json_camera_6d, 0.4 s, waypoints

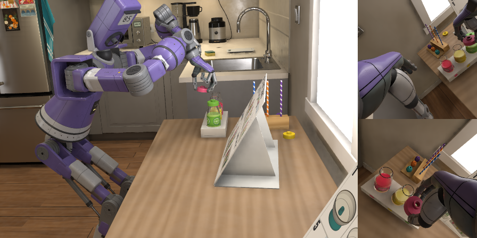R 99 -130 1694, -11 95 28, 99 12 -2, 37, tips 15 20 124, 24 73 126, 5 71 125, -10 42 56. L 33 -302 1907, 7 96 28, -96 -2 29, 96, tips 15 12 123, 21 -106 124, 4 -106 125, -13 -107 122. Base. Camera 548, -6 -96 -28
{"right": {"position": [0.099, -0.130, 1.694], "rotation": [0.057, -0.277, 0.959, 0.993, 0.120, -0.025], "gripper": 0.037, "thumb": [0.015, 0.020, 0.124], "index": [0.024, 0.073, 0.126], "middle": [0.005, 0.071, 0.125], "ring": [-0.010, 0.042, 0.056]}, "left": {"position": [0.033, -0.302, 1.907], "rotation": [-0.279, 0.291, -0.915, -0.958, -0.020, 0.286], "gripper": 0.096, "thumb": [0.015, 0.012, 0.123], "index": [0.021, -0.106, 0.124], "middle": [0.004, -0.106, 0.125], "ring": [-0.013, -0.107, 0.122]}, "base": [0.000, 0.000, 0.000]}

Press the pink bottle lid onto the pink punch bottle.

{"right": {"position": [0.144, -0.148, 1.758], "rotation": [-0.054, -0.281, 0.958, 0.989, 0.119, 0.091], "gripper": 0.023, "thumb": [0.019, 0.057, 0.111], "index": [0.021, 0.053, 0.120], "middle": [0.005, 0.053, 0.118], "ring": [-0.010, 0.042, 0.056]}, "left": {"position": [0.033, -0.301, 1.907], "rotation": [-0.279, 0.290, -0.915, -0.958, -0.020, 0.286], "gripper": 0.096, "thumb": [0.015, 0.012, 0.123], "index": [0.021, -0.106, 0.124], "middle": [0.004, -0.106, 0.125], "ring": [-0.013, -0.107, 0.122]}, "base": [0.000, 0.000, 0.000]}
